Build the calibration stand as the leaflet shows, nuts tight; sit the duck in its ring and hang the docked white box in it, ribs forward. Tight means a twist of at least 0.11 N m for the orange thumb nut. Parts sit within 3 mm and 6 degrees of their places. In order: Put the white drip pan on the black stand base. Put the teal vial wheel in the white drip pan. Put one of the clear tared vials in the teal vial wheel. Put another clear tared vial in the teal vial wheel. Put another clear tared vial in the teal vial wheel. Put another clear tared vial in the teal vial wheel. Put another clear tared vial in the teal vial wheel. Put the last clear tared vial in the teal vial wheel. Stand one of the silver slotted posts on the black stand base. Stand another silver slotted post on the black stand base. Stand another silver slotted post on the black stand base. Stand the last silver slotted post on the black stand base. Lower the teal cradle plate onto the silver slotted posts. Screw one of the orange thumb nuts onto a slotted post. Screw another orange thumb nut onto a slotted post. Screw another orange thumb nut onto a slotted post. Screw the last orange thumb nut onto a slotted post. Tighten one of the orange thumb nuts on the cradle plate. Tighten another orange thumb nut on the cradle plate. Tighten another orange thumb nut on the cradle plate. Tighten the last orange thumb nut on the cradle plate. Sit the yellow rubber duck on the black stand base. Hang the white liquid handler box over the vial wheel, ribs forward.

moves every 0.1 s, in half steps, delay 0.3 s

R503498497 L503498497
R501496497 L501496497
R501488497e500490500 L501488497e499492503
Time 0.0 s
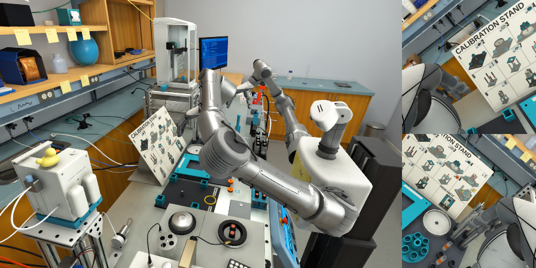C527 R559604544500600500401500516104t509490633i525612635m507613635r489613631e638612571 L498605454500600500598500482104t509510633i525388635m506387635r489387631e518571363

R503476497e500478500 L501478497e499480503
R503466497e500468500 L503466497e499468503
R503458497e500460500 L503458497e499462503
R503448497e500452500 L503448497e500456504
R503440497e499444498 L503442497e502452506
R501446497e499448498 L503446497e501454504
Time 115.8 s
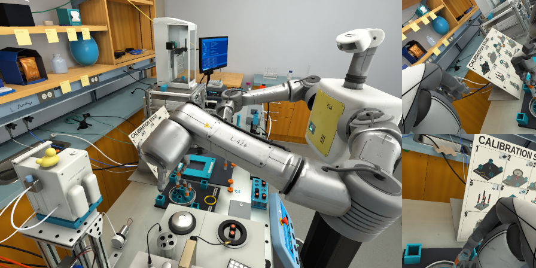C527 R480644440484597482427501569004t516535634i517563635m507549568r488547560e545587514 L471595376489597523544526414104t509510633i525388635m506387635r489387631e569562317

R500524508t501511497
Rt501511497
Rt501511497
Rt501511497
Rt501511497
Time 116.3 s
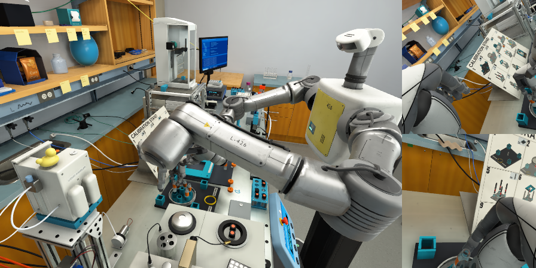C527 R477655437483597481427500568004t516535634i517563635m507549568r488547560e547593506 L471595377489597523544526414104t509510633i525388635m506387635r489387631e569562317

Rt501511497
R504498507t501511497
Rt501511497
Rt501511497
Rt501511497
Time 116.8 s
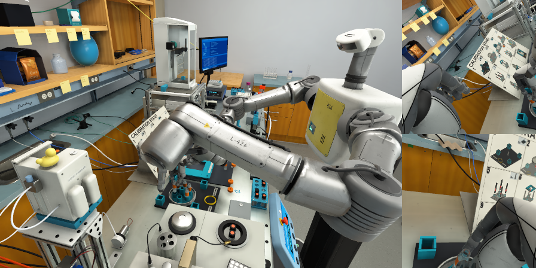C527 R477655437482597481427500568004t516535634i517563635m507549568r488547560e547594506 L471595376489597523544526414104t509510633i525388635m506387635r489387631e569562317

Rt501511497
Rt501511497
R501502506496500499500t501511497
R500508508491500498500t501511497
R500512508493500498500t501511497
R503512503496500499500t501511497
R504514501t501511497
R504518501t501511497
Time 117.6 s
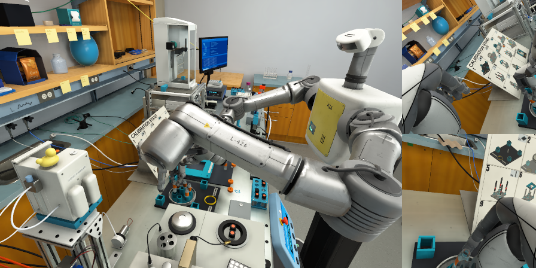C527 R476656438483596479427502569004t516535634i517563635m507549568r488547560e547595508 L471595376489597523544526414104t509510633i525388635m506387635r489387631e569562317

R502522501t501511497
R502522501t501511497
R503514503t501511497
R503504503t501511497
Rt501511497
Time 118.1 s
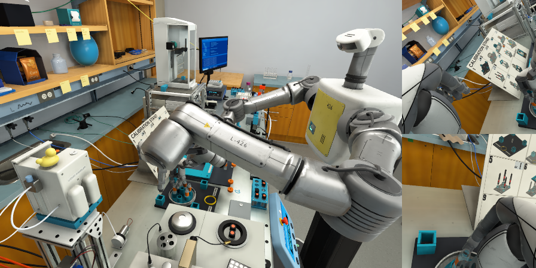C527 R476661438484596477427504568004t516535634i517563635m507549568r488547560e548598508 L471595376489597523544526414104t509510633i525388635m506387635r489387631e569562317

Rt501511497
Rt500509498i501492498
Rt500503499i500497499
Rt500499500i500501500
hold
Rt500499500
